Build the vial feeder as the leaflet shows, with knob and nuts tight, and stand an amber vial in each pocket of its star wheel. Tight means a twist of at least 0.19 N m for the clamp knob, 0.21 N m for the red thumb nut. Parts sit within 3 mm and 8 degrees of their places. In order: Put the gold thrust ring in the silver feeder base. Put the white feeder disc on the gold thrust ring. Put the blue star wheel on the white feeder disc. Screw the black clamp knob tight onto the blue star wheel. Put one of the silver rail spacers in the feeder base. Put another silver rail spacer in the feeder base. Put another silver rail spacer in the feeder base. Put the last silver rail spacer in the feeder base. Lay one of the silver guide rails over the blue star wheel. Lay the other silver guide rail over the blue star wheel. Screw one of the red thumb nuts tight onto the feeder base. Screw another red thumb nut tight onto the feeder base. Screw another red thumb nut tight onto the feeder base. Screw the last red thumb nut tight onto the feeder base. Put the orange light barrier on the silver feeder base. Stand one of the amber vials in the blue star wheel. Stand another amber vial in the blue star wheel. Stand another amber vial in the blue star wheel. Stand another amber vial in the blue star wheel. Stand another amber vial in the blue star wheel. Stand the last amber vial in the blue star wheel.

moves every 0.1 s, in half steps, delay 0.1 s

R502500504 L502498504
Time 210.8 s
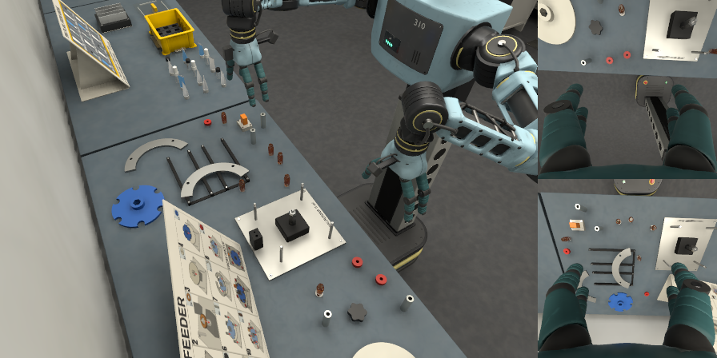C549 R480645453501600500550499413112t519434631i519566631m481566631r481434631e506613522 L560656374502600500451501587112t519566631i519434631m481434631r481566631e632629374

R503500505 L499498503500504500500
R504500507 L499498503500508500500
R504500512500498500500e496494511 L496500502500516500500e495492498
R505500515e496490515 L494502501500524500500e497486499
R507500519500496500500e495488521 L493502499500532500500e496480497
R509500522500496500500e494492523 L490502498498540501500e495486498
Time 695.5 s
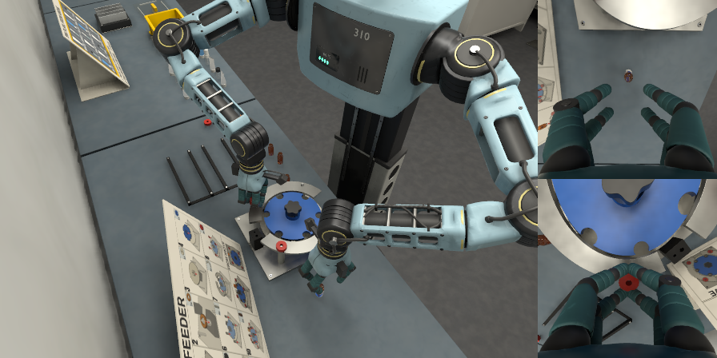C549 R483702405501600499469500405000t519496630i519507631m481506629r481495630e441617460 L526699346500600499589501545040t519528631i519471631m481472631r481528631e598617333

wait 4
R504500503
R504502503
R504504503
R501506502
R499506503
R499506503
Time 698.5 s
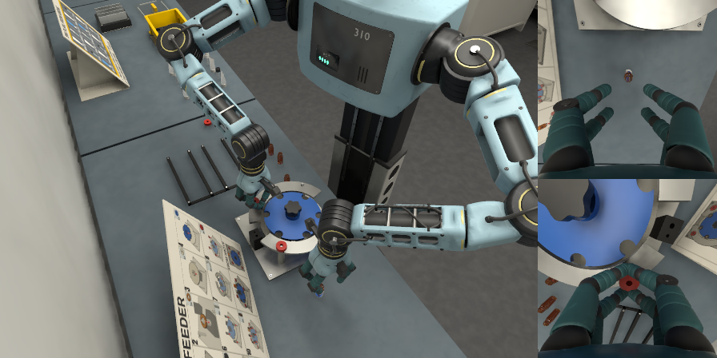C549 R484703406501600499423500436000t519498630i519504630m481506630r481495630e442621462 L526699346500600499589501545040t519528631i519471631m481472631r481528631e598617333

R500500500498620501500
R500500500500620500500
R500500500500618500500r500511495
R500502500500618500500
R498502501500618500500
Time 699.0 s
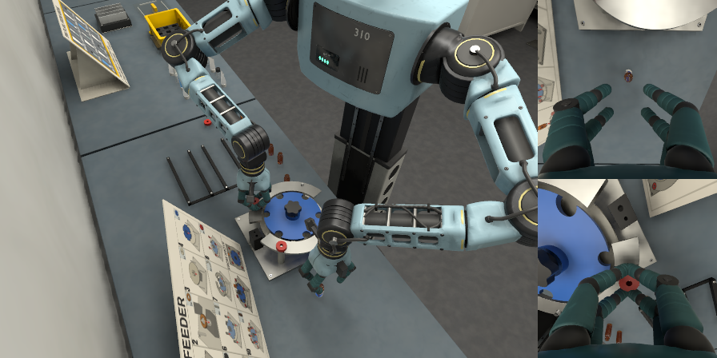C549 R485703405500600499401500512000t519498629i519504630m481506629r481495630e443626465 L526699346500600499589501545040t519528631i519471631m481472631r481528631e598617333

R498502501500618500500
R498500501500618500500t500506498
R498500501500618500500
R498502501501618502500
R499502503501620502500
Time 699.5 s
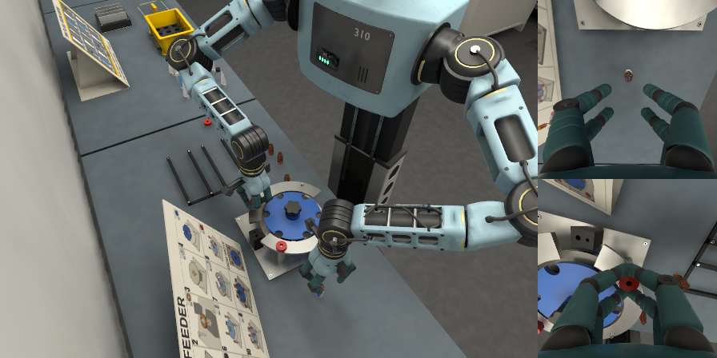C549 R486703404499600500433500574000t519498630i519504630m481506629r481495630e445631468 L526699346500600499589501545040t519528631i519471631m481472631r481528631e598617333

R499502503501620502500
R497500504498618501500
R497500504498618501500
R497502504500618500500
R497502504500618500500t499507496
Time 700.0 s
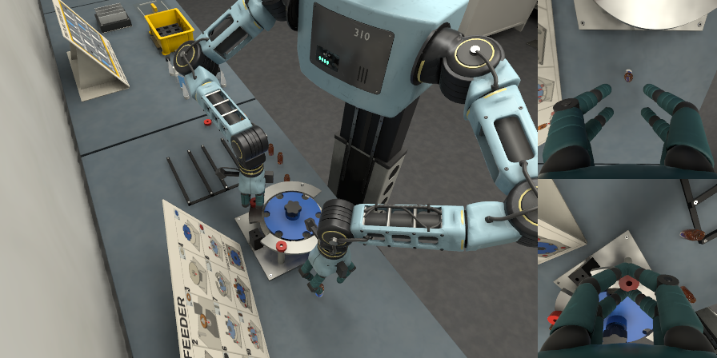C549 R486703403499600501515499599000t519497631i519504630m481506629r481495630e448637471 L526699346500600499589501545040t519528631i519471631m481472631r481528631e598617333

R498500505500618500500
R500500504500618500500
R500500504500618500500
R500500504500618500500
R500502504500618500500
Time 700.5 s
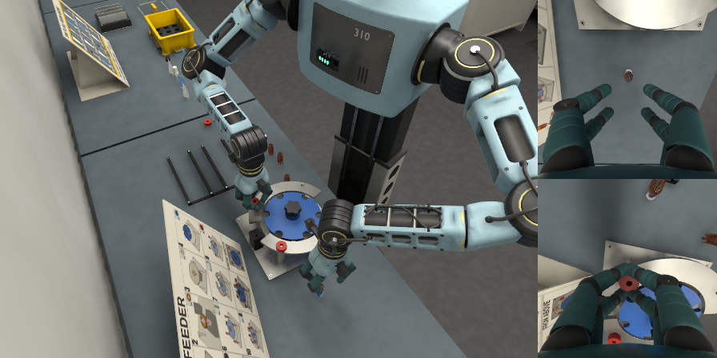C549 R485703403500600501582499558000t519497630i519504630m481506629r481495630e452642474 L526699346500600499589501545040t519528631i519471631m481472631r481528631e598617333

R501502506500620500500m500490496
R503500505500620500500
R503500505500618500500
R503500505500618500500
R502502504500616500500
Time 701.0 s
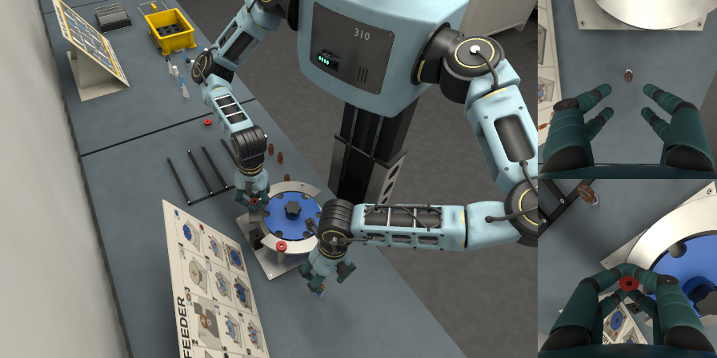C549 R483703403501600501598499481000t519497630i519503630m481506630r481495630e457648476 L526699346500600499589501545040t519528631i519471631m481472631r481528631e598617333

R502502504501590502500
hold
R501500502500524500500
hold
R501500502
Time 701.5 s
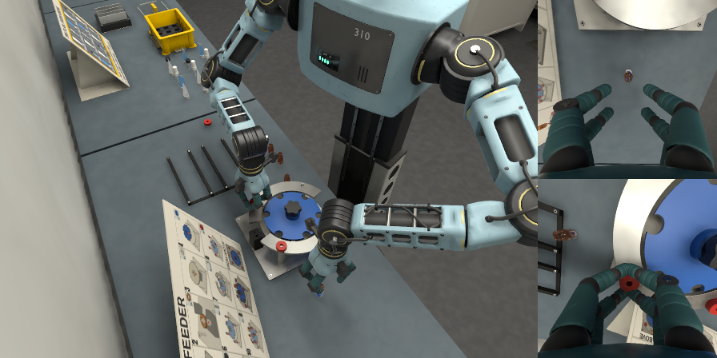C549 R483704404501600501574500432000t519497630i519504630m481506630r481495630e462652478 L526699346500600499589501545040t519528631i519471631m481472631r481528631e598617333

R501500502500500500500
Rt500506498i500491496m500492497r500509496
Rt500501499i500496497m500497498r500504497
Rt500488501i500509500m500508500r500492500
R501500502t499480501i500520501m500518501r500481501
Ri500523502m500520502r500479501
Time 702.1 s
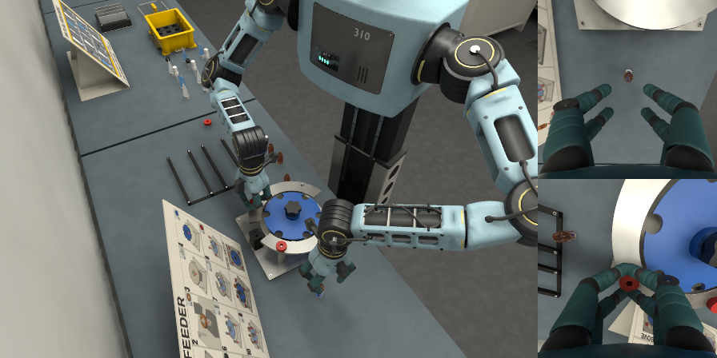C549 R483704404501600501573500431000t519496630i519504629m481507629r481494630e462652478 L526699346500600499589501545040t519528631i519471631m481472631r481528631e598617333

Rt500485500i500524502m500521502
Rt500493500i500514501r500492500
Ri500504500m500504500
Ri500499500m500499500
R499494503
